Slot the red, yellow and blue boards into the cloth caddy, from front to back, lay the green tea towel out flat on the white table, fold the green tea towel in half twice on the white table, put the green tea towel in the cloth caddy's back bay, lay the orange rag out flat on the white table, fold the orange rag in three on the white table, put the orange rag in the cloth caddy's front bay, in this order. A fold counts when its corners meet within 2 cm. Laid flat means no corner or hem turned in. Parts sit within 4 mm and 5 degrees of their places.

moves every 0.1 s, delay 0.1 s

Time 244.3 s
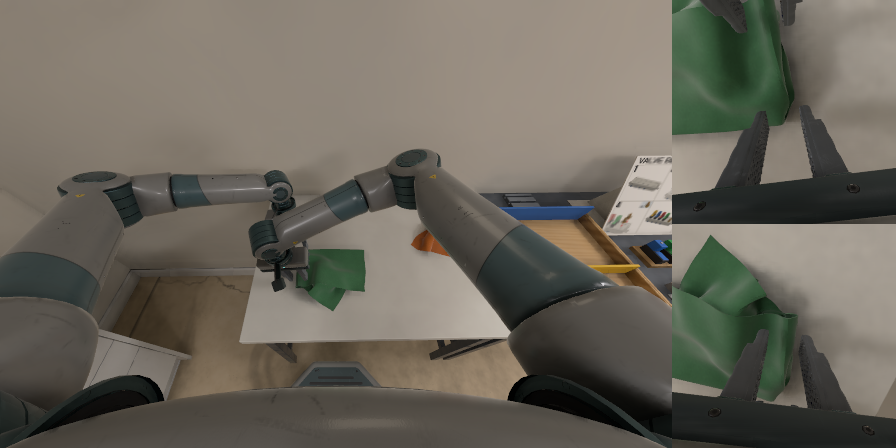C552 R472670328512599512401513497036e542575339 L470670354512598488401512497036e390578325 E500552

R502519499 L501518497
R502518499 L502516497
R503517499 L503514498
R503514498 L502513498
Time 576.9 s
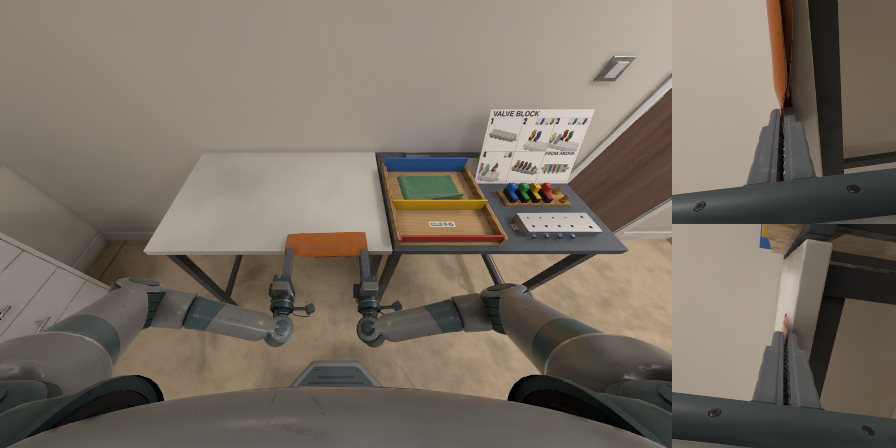C552 R526672356499504600499600496003e603632293 L461671356499503600501600497003e389625292 E500552

R501483501495500499500 L500483502494500501500
R501476501492500500500 L500476503491500500500
R501472504488501500500 L499472506488500500500
R501470506485501500500 L499470508485500500500e483472516
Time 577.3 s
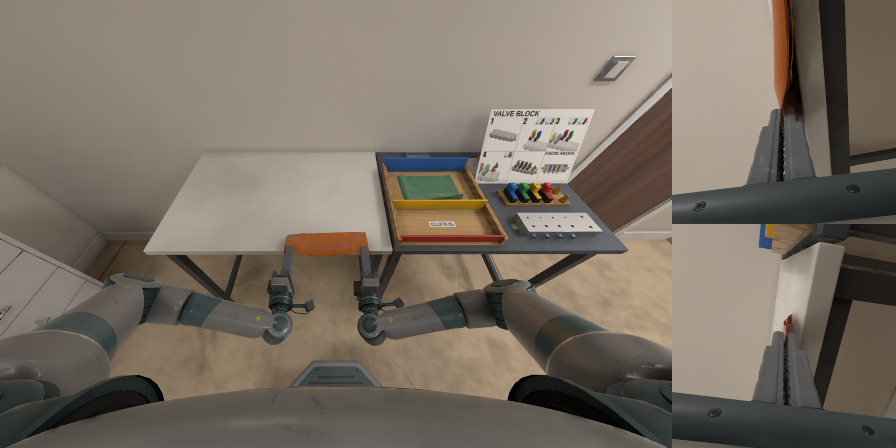C552 R526668357499509600500600491003e605630295 L461667356499509600500600491003e387622294 E500552

R500469510483500500500 L498470512483500500500
R500469512482500500500e511473524 L498470514482500500500
R500467514481500500500 L499471515481500500500
R499467514481500500500 L501471515480500500500
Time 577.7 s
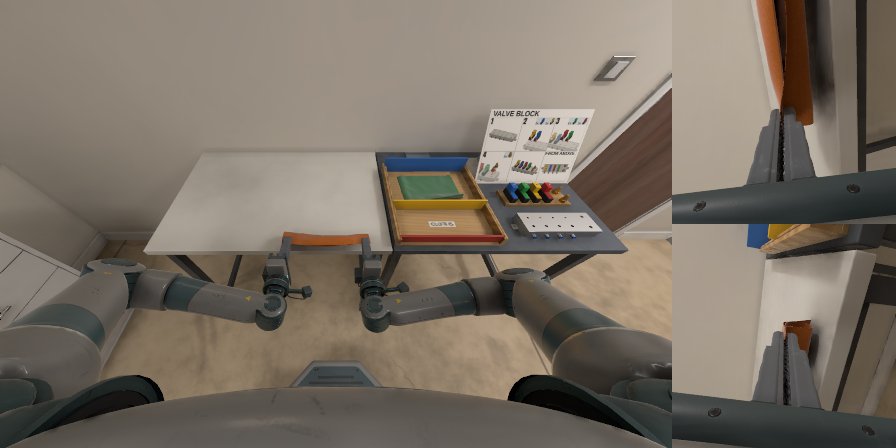C552 R526659360499526596500596474003e609623300 L460658360498527596500596473003e381613299 E500552

R500467514480500500500 L502472515480500500500
R501468514480500500500 L503472516480500500500
R501470517481500500500 L503474519481500500500e497460526
R501473520481500500500 L503475522481500499500
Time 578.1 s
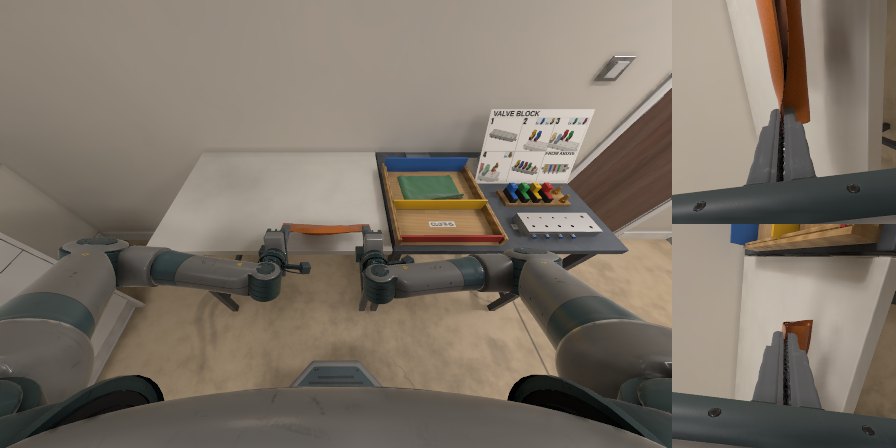C552 R526649365500546589500589454003e611614308 L460649365498547588500588453003e378602305 E500552

R500476524482499500500 L502477525481500499500
R499479527482499500500 L501479526482500500500
R499480528482500500500e496465525 L501480527482500500500
R499481528482500500500 L500480528482500500500
